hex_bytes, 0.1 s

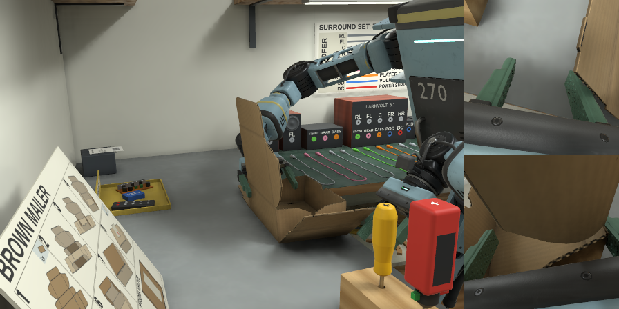R 90 347 1044, 22 34 -91, -97 8 -21, 110. L 257 354 741, -68 69 -25, -34 1 94, 60. Base. Camera 1230, -1 24 97, 100 3 0

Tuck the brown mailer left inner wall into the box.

80080080080080080000084F81E7C97F17AD815751800800800
